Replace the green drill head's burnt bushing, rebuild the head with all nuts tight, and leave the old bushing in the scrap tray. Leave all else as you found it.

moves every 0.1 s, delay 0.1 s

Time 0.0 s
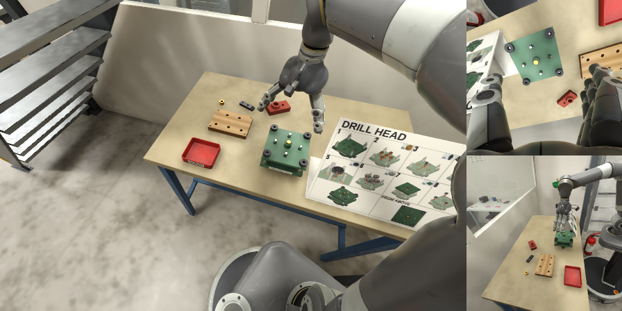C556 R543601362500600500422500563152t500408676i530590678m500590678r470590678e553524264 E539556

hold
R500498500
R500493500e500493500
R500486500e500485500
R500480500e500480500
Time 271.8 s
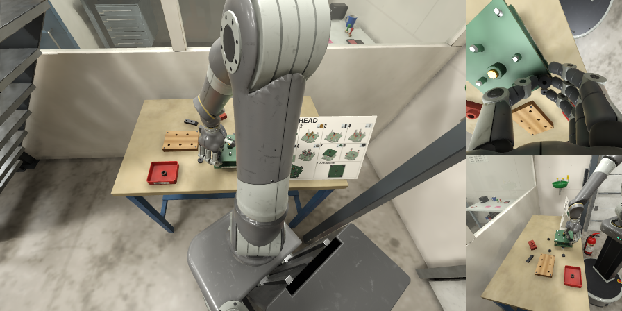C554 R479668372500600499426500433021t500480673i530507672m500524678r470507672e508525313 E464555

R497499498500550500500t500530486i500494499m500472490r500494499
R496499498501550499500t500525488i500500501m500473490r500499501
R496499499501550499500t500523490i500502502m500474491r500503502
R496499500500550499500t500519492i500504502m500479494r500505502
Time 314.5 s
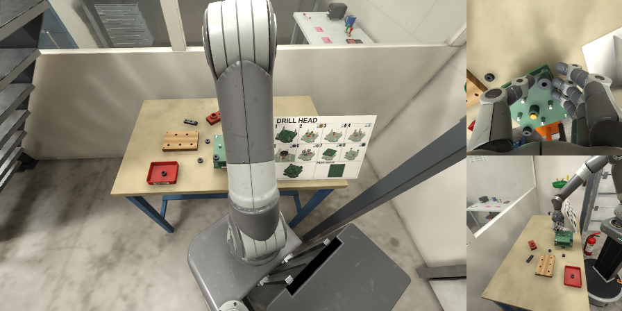C555 R509667406500600501595501469034t500468677i530526678m500526678r470526678e502533330 E464555

R496502487498447500500t500505499
R497502482497446500500
R501501497500447500500
R501501503500449500500t500499500
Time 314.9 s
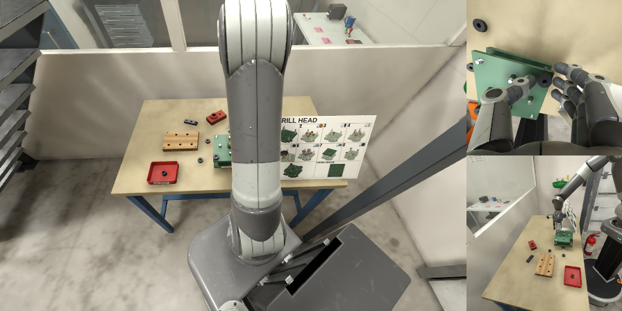C554 R509667405500600500589500546030t500473676i530526678m500526678r470526678e508532331 E464555

R501501501500449499500e514500502
R500501499500449499500t500499500
R501501500500450500500
R501501501500450500500
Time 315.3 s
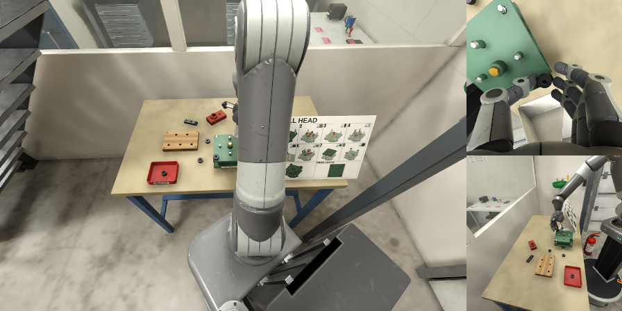C554 R509668404500600500531500595031t500473675i530526678m500526678r470526678e513532331 E464555

R501501500500449500500
R500501500500449500500t500499501
R500501501500450500500
R500501501500450500500t500498501
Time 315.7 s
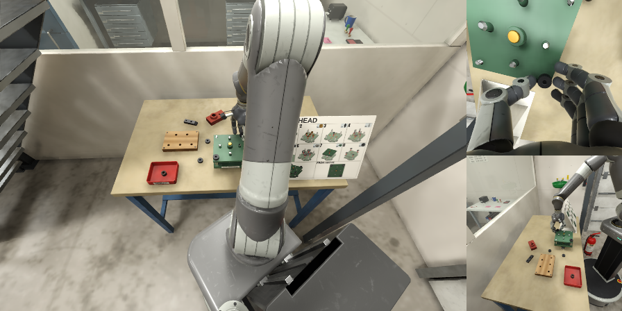C554 R509667404500600500446500584031t500472676i530526678m500526678r470526678e518533331 E464555

R501501500500450500500
R501501500500450500500m500499500
R500501499500450500500t500499500
R499501499500449500500t500501500e516503501
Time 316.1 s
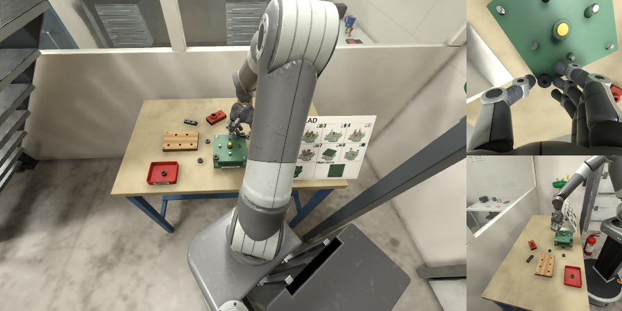C554 R509667405500600500405500532031t500471676i530526678m500526678r470526678e523533331 E464555

R500501500500449500500t500501500
R501501500500450500500
R500501500500450500500t500505500i500496501m500496501r500496500
R500501500500450500500t500506500i500496500m500496500r500495500
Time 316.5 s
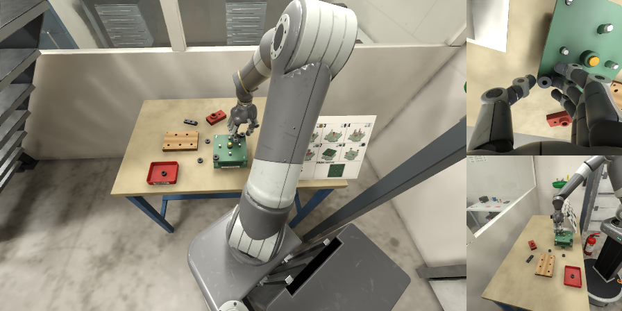C554 R509667404500600500415500448029t500472676i530526678m500525678r470525678e530535331 E464555

R500501500500453500500i500495500m500495500r500495500
R501501500500471500500t500501500i500495500m500499500r500495500
R500501500500494500500t500514495i500494498m500492498r500494498
R500501500500522499500t500527488i500488495m500485495r500488495
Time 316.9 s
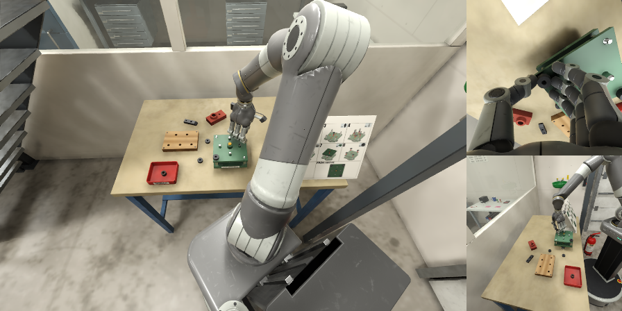C554 R509667404499600500446499416025t500475677i530521678m500523678r470520678e533536332 E464555

R500501500500545499500t500532484i500486494m500482493r500487494
R499501499500554500500t500526487i500491496m500483494r500492496
R498501499501556500500t500523489i500496499m500482495r500496499
R497500499500556499500t500520491i500501501m500483495r500501501
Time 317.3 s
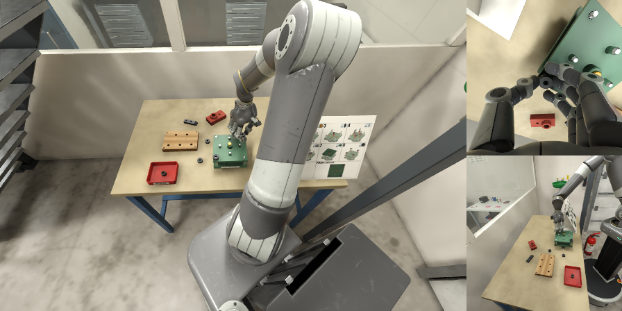C554 R509668404499600500406499466021t500480675i530508673m500525678r470508673e527534331 E464555

R497500500500556499500t500518492i500502502m500483496
R497501500500556499500t500517493m500484496r500502501
R498501501500556499500t500517493i500502501r500502501
R498501502500556499500t500515494i500502501m500485497e488499500
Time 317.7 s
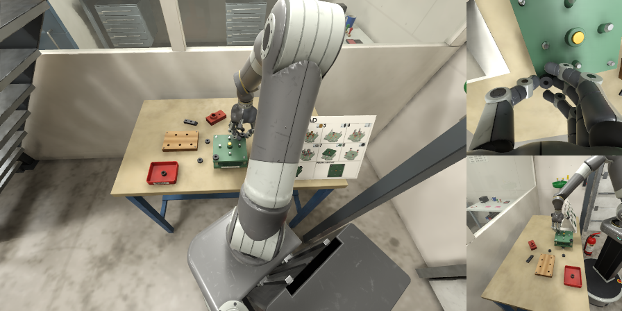C554 R509668404499600500412499547022t500480675i530510674m500525678r470509674e521533331 E464555

R498501502500556499500i500502501m500486497r500502501
R499501502500556499500t500512495i500503501m500488497r500504501
R499501502500556499500t500512496i500503501
R499501503500556500500t500510497i500503501m500486497r500503502
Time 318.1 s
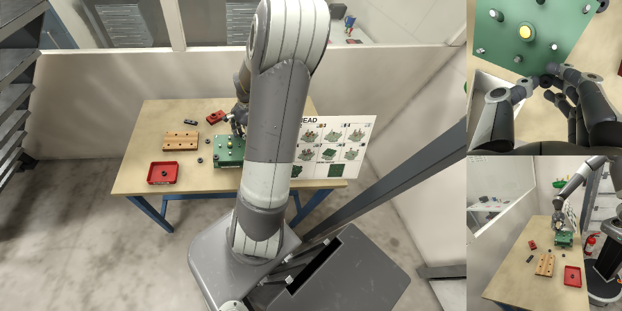C554 R509667404500600500486500599022t500479675i530512675m500525678r470513675e516532331 E464555

R500501503500556500500t500511496i500501500m500485496r500501501
R501501503500556500500t500513495r500499500
R501501502500556499500t500513495r500499500
R501501501500556499500t500510496i500502500m500489496r500501500
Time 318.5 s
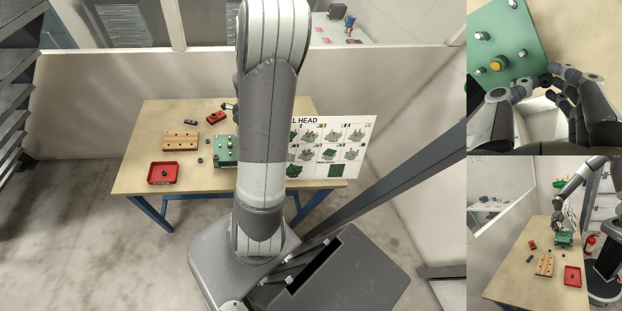C554 R509667404500600499564501577024t500478676i530513675m500525680r470513676e510533331 E464555

R500501503501556500500t500514495i500499500m500484495r500499500
R500501504501556500500t500525488i500493497m500478492r500493497e490501500
R500501505501556499500t500536480i500486494m500473489r500486494e490501501
R502500505500557499500t500535481i500488495
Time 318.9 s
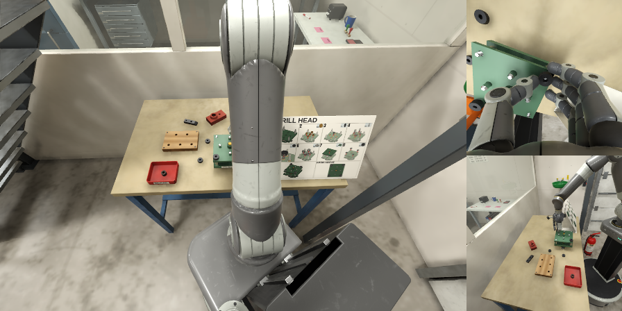C554 R509667404499600499599501515020t500480675i530510674m500523679r470510675e505532331 E464555

R503500505500557499500m500472489
R505500506501556499500t500531483i500498500m500474491r500499500
R507500503501557500500t500526487i500503502m500473491r500504502
R506501498500558501500t500524488
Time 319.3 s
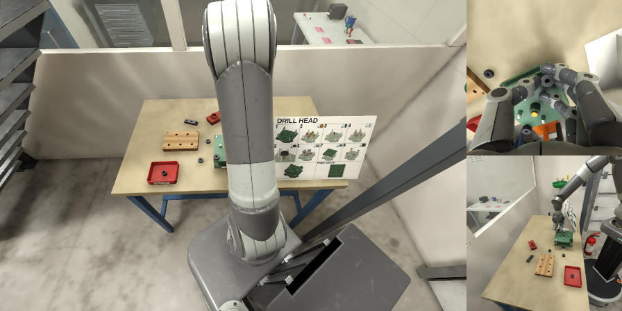C555 R508667405501600500578500438025t500483674i530502671m500531681r470501671e498534330 E464555

R502502493499559501500i500504502m500472490r500504502
R496502491499558501500t500523489
R493503493499559503500t500522489m500472491r500506504
R493504493498555510500t500514494i500506502m500476493r500511507
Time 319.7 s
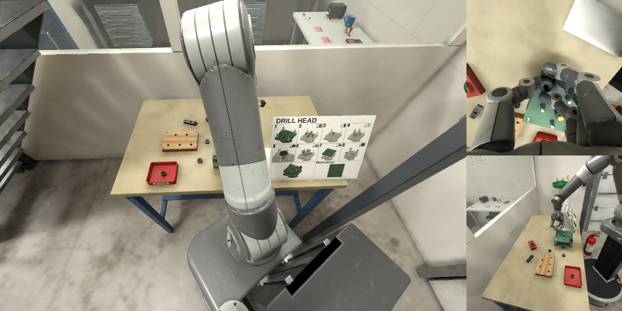C554 R511667406511599504529501404027t500485673i530505673m500535683r470500668e488535329 E464555

R494505493497547516500t500498500i500514504m500485494r500517508e511503509
Rt500483505i500519505m500488494r500520508e520501512
Rt500479506i500516504r500521509
R497506488t500483504m500483493r500523510
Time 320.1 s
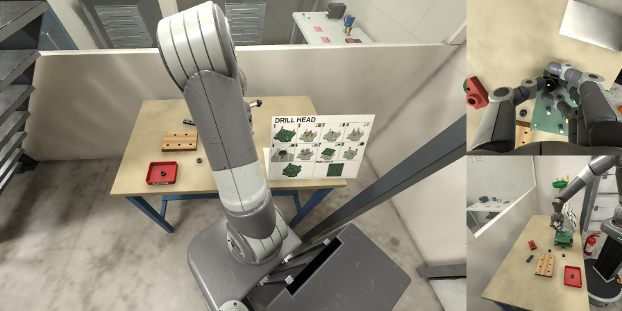C554 R508666408516598507524503403035t500483673i530520677m500541683r470507667e483535328 E464555

Rt500492501m500480492r500525511
R497505486m500477491r500528513
Rm500474489r500531514
R496505487496543519500m500470487r500535515
